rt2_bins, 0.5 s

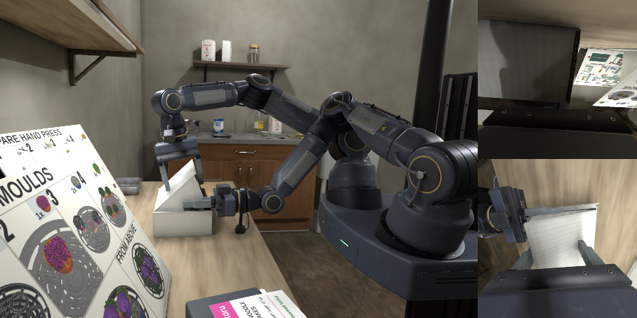R 565 -133 129, -20 -1 -98, 98 6 -20, 83. L 554 -73 90, 100 6 -2, -6 100 1, 2. Base. Camera 515 718 346, -11 -98 -17, -99 11 3

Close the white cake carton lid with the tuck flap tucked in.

0 128 128 128 128 128 128 66 127 128 128 128 128 129 212 128 128 128
